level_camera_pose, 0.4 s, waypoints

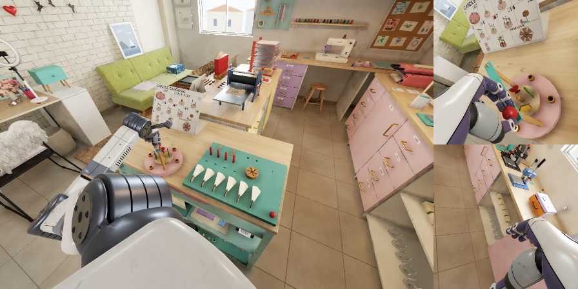R 446 297 104, 0 100 0, 93 0 38, 96, tips 15 -12 123, 21 106 124, 4 106 125, -13 107 122, -28 104 102. L -289 517 562, 0 100 -2, 22 -2 -98, 16, tips 16 -32 123, 24 -63 125, 5 -63 124, -10 -40 63, -21 -39 57. Head 51 42. Camera 719, 0 67 74, 100 0 0
R612574276500600500593500538096t500500500i500500500m500500500r500500500l500500500 L428629391500600498522498402016t500500500i500500500m500500500r500500500l500500500 E500500

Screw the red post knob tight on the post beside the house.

L428629391500600499442499419001t502472488i497517494m501514494r500500495l500499496
